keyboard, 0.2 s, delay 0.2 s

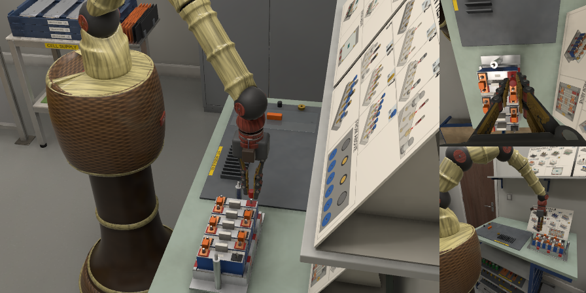R 43 987 1133, 0 100 0, 98 0 -22, 16. Base. Camera 1136, -3 59 80, 100 4 0

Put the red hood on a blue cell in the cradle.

> f1 x16
